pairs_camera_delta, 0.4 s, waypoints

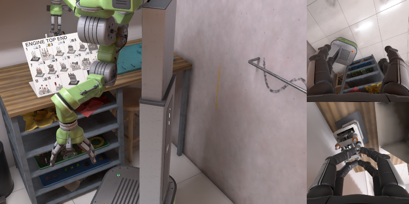R -580 -439 2013, -16 85 50, 27 53 -81, 7, tips 18 -12 146, 18 12 146, -18 5 145, -18 -5 145. L -295 209 1246, -3 84 54, -99 6 -13, 126, tips 18 74 147, 18 -74 147, -18 -74 147, -18 74 147. Base. Camera 1782, 2 -84 -54

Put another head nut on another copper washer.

R: position x=+7 y=-3 z=+7 rotation rx=-0.1 ry=+0.9 rz=+0.5 grip=-7 thumb thumb_x=+0 thumb_y=+14 thumb_z=-6 index index_x=+0 index_y=-21 index_z=-9 middle middle_x=+0 middle_y=-16 middle_z=-8 ring ring_x=+0 ring_y=+16 ring_z=-8 | L: position x=+0 y=+0 z=+0 | base forward=+0 left=+0 turn_left=+0.0
